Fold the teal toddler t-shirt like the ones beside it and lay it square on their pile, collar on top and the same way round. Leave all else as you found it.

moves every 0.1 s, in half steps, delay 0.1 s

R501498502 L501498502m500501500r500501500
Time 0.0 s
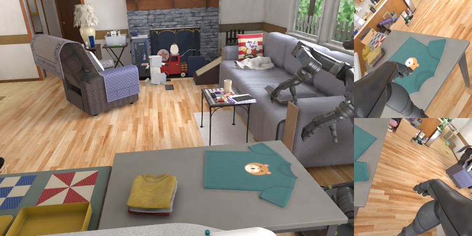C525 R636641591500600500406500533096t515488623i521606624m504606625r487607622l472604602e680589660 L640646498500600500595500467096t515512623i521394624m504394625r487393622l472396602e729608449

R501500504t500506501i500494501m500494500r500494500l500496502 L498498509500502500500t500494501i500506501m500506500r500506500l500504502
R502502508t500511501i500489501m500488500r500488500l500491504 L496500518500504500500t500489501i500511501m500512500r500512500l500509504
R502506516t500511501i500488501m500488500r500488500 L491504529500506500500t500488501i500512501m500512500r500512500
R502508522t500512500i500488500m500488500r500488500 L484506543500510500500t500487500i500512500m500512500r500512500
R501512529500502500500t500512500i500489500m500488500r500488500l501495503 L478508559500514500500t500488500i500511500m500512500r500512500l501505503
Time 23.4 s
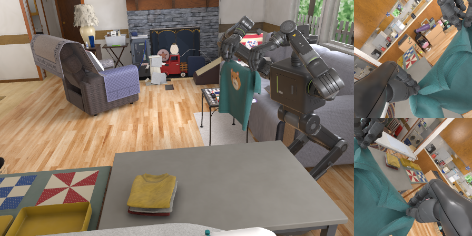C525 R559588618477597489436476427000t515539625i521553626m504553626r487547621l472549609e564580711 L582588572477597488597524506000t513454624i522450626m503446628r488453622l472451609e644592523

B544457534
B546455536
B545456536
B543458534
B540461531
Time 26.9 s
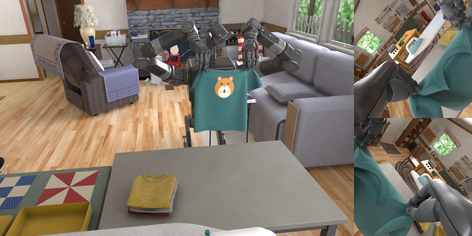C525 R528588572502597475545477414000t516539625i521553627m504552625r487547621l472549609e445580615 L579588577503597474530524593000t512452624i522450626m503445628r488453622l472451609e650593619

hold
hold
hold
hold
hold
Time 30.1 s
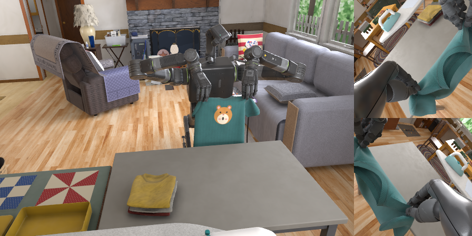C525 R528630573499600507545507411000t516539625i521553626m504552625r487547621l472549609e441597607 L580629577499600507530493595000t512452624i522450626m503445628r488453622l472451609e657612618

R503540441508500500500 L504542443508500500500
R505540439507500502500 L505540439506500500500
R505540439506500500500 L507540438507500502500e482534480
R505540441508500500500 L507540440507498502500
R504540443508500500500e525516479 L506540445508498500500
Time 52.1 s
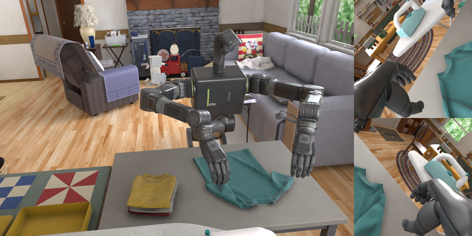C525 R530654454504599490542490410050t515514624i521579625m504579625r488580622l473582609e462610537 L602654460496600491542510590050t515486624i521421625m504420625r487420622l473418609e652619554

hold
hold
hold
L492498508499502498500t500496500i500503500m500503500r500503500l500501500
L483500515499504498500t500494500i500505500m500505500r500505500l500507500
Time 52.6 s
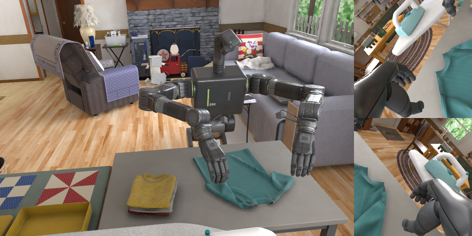C525 R530655454504600491542491410050t515514624i521579625m504579625r488580622l473582609e462610537 L602655460496600492542509590049t515485624i521421625m504421625r487420622l473418609e653619554

L473500522500508500500t500494500m500505500r500505500l500504500
L462502529502512499500t500496500i500505500m500505500r500505500l500503500
L450504538501516498500t500496500i500504500m500505500r500504500l500504500
L439506545501518498500t500492499i500504500m500502500r500503500
L431506551502520499500t500499500i500501500m500502500l500500499
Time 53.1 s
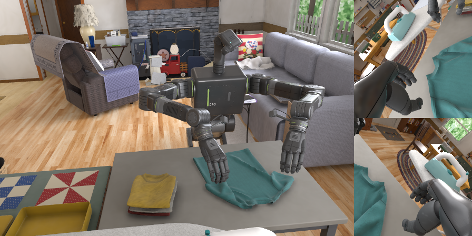C525 R530655454504600491542491410050t515514624i521579625m504579625r488580622l473582609e462610537 L592656468497600493552508585034t515477624i521429625m504429625r487428622l472426610e653620554

L427506554502522499500t500494499i500504500m500503500l500501500e490498492
L426506557501524498500t500502500i501500500m500501500
L424506557501524498500i500499500l500501500
L423506555502522499500
L425508555502522499500
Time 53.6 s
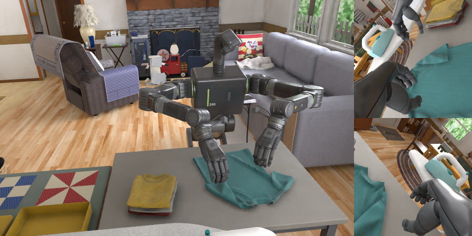C525 R530655454504600491542491410050t515514624i521579625m504579625r488580622l473582609e462610537 L572658482497600495569506573030t515475624i521430625m504430625r487429622l472427609e649620552

L425508555501524498500
L427506554501522498500e469498483
L425506555502522499500e466496482
L426506557502524499500e462500481
L426508557501524498500e458504480
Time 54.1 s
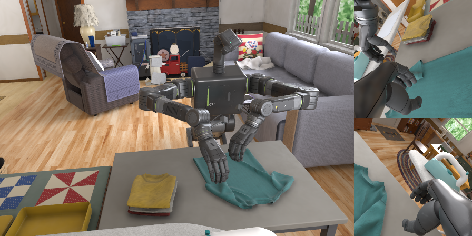C525 R530655454504600491542491410050t515514624i521579625m504579625r488580622l473582609e462610537 L552661497498600497582503556031t515476624i521429625m504430625r487429622l472427609e641620547

L426506557502522499500e456502481
L426508557502522499500
L427506554501522498500
L431506551501522498500
L436506548502520499500
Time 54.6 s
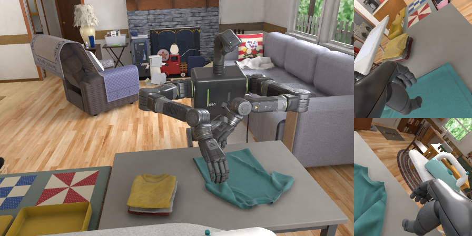C525 R530655454504600491542491410050t515514624i521579625m504579625r488580622l473582609e462610537 L531663511500600499593501538031t515476624i521429625m504430625r487429622l472427609e628620542

L447504541502516499500
L459502533502514499500
L471500524500510500500
L482500517500506500500
L492500508
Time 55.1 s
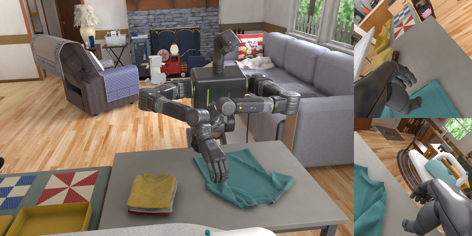C525 R530655454504600491542491410050t515514624i521579625m504579625r488580622l473582609e462610537 L519665520501600500597499525031t515476624i521429625m504430625r487429622l472427609e619621540

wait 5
L503496503
hold
hold
hold
hold
R505498505501500498500e504496499
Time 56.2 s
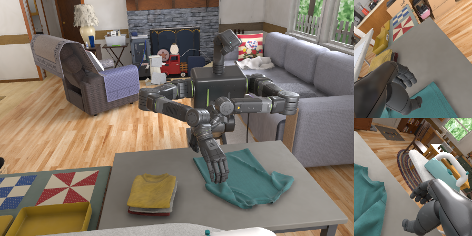C525 R530655454504600491542491410050t515514624i521579625m504579625r488580622l473582609e462610537 L519665520501600500597499525031t515476624i521429625m504430625r487429622l472427609e619622540

R514500507504502493500e506496498
R525500510507502486500e507502496
R534502512509504479500e507504496
R541502514512506474500e507508496
R548502518515506469500e509510494
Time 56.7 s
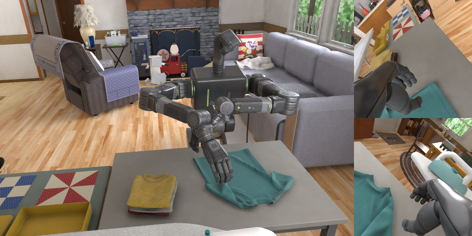C525 R537656457519598498538491408050t515514624i521579625m504579625r488580622l473582609e463610537 L519665520501600500597499525031t515476624i521429625m504430625r487429622l472427609e618621540

R557502522518508464500e511510493
R562498523523510461500e513512493
R568492524526514456500e514512492
R570488523531516451500e514512492
R570484521535520445500e513514493
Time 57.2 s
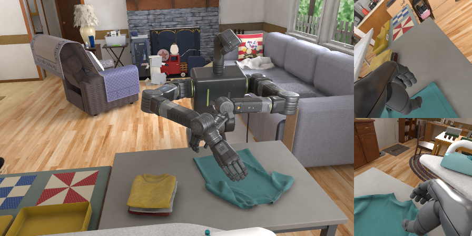C525 R555654463555582515526500403050t515514624i521579625m504579625r488580622l473582609e466612535 L519665520501600500597499525031t515476624i521429625m504430625r487429622l472427609e618622540

R567478518539522442500e513518493
R566474514543526441500e514518492
R561470505548530440500e518520491
R553472498554532436500e518522491
R545468488558536435500e517520494
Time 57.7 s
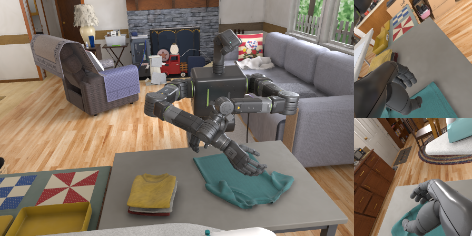C525 R573646465593531520509533406050t515514624i521579625m504579625r488580622l473582609e470616533 L519665520501600500597499525031t515476624i521429625m504430625r487429622l472427609e618621540

R534474479562538436500e519522493
R523482469564542436500e519524493
R510490458568546435500e519524493
R492484446565552431500
R471464437553560433500
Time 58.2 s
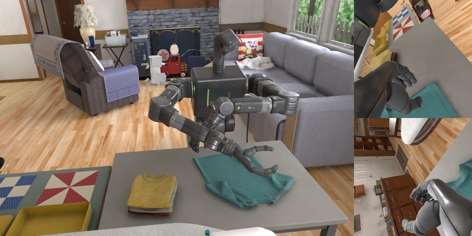C525 R577639452592468477511577437050t515514624i521579625m504579625r488580622l473582609e474621532 L519665520501600500597499525031t515476624i521429625m504430625r487429622l472427609e618622540

R457444447537560443500e504500499
R452438467522554457500e496500501
R451450488518550473500e492498502
R452464504522548482500e492496502
R446488508533546485500e494498502
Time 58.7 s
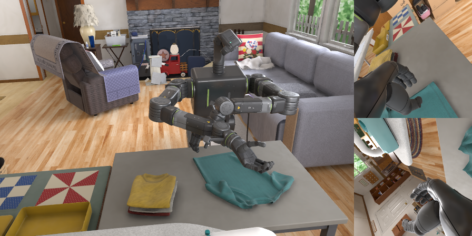C525 R563626443552453429514587452050t515514624i521579625m504579625r488580622l473582609e473620532 L519665520501600500597499525031t515476624i521429625m504430625r487429622l472427609e618622540

R441510495548546477500e502500499
R437528479558546462500e512500497
R442542474563546448500e517502495
R446550483564546444500e517502495
R450560499564546446500e515506496
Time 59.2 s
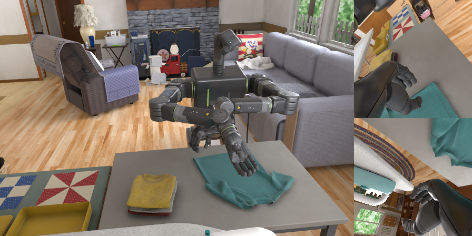C525 R545636437504491401536593493050t515514624i521579625m504579625r488580622l473582609e475620531 L519665520501600500597499525031t515476624i521429625m504430625r487429622l472427609e618622540

R452566513567548449500e512508497
R458570528568546451500e509510496
R469566539568544453500e508512498
R480554549566540458500e508512498
R491544554562536461500e508512498
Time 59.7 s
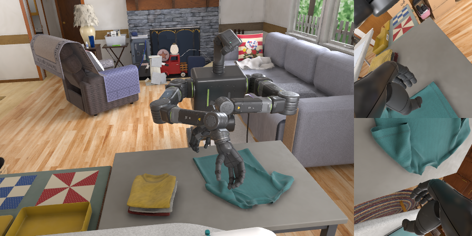C525 R534657446475556421576562520050t515514624i521579625m504579625r488580622l473582609e476623531 L519665520501600500597499525031t515476624i521429625m504430625r487429622l472427609e618621540

R500534556561532463500e508512498
R506522554556528469500e510512499
R508514554553522472500e508512500
R511502551547520473500e506506498
R512496545543516476500e508506500
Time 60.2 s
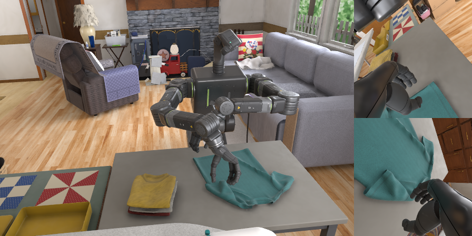C525 R535664462483593466594525522050t515514624i521579625m504579625r488580622l473582609e477625531 L519665520501600500597499525031t515476624i521429625m504430625r487429622l472427609e618622540

R510492539538514480500e510506497
R509492535532510481500e504506499
R508490529527508485500
R506488523522506488500
R506490517514504492500
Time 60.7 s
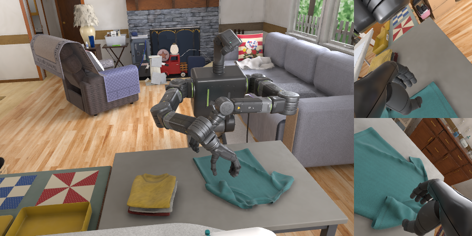C525 R538663471498600495599503517050t515514624i521579625m504579625r488580622l473582609e477627531 L519665520501600500597499525031t515476624i521429625m504430625r487429622l472427609e618622540

R505492511509502496500
R502496508505502497500
R502498506
hold
hold
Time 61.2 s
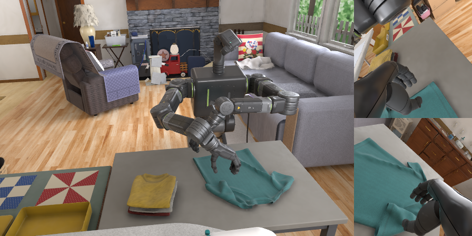C525 R538662473501600500599499515050t515514624i521579625m504579625r488580622l473582609e477628531 L519665520501600500597499525031t515476624i521429625m504430625r487429622l472427609e618622540

R501506504t500502500i500499500m500498500r500498500l500499500 L501506502
R500516506500498500500t500504500m500499500l500498500 L499516502
R500528506t501511499i500495500m500497500 L496526501501500498500e491508498
R500536508500498500500t500503500i500499500m500499500 L494532502501500496500
R501540510499498498500t500498500 L494536502501500496500
R501540510499498498500t499495501i500501500 L494536502501502496500
